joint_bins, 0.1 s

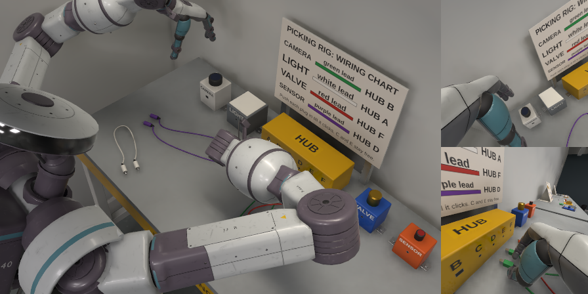R joints 135 38 -118 123 -127 100 -11, 707 -174 33, 42 5 -91, 27 -96 8, 9, tips 22 37 153, 23 79 154, 8 54 92. L joints 118 54 -56 113 68 -97 51, 723 242 305, 0 0 -100, -100 0 0, 119, tips 22 14 152, 30 -130 154, 6 -130 154. Torso joints 360. Base. Camera -36 -740 1209, 45 50 -74, 75 -66 0

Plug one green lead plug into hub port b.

127 128 128 128 127 128 128 19 128 128 128 128 128 128 128 128 128 128 128 128 128 128 128 128 255 128 128 128 128 128 128 128 128 128 128 128 128 128
